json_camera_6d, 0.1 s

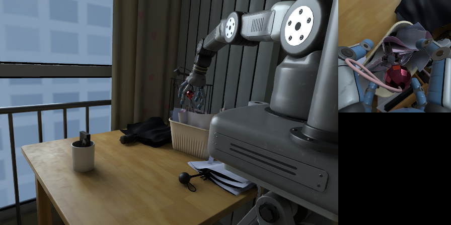R 88 -52 1031, -26 88 39, 63 -15 76, 90, tips 0 -52 123, 52 0 123, 0 51 123, -52 0 123. Camera 427, 7 -97 -23
{"arm": {"position": [0.088, -0.052, 1.031], "rotation": [-0.729, -0.448, 0.519, 0.633, -0.152, 0.759], "gripper": 0.090, "thumb": [0.000, -0.052, 0.123], "index": [0.052, 0.000, 0.123], "middle": [0.000, 0.051, 0.123], "ring": [-0.052, 0.000, 0.123]}}

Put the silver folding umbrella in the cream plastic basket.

{"arm": {"position": [0.088, -0.056, 1.030], "rotation": [-0.729, -0.447, 0.519, 0.633, -0.152, 0.759], "gripper": 0.090, "thumb": [0.000, -0.052, 0.123], "index": [0.052, 0.000, 0.123], "middle": [0.000, 0.051, 0.123], "ring": [-0.051, 0.000, 0.123]}}
